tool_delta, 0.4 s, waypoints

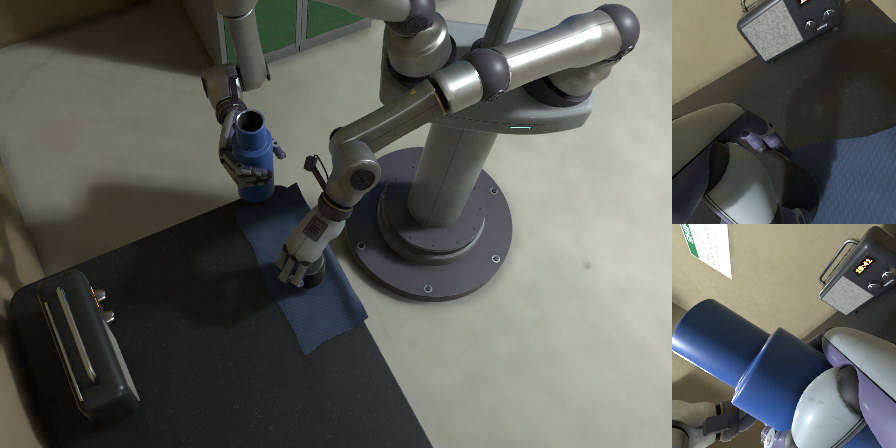R -44 1225 743, 82 -12 -56, -57 0 -82, 33, tips 16 23 135, 25 78 136, 6 67 136, -14 74 132. L 22 1335 599, -1 100 2, 63 -1 78, 58, tips 16 -17 137, 26 -87 138, 6 -96 138, -16 -94 134. Camera 2137, 6 89 45, 100 -7 0

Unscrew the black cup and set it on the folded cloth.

R501499500500500499484t503530493i501487498m500495498r498495499 L500500512500500500486t501467492i499519497m500512498r500504500
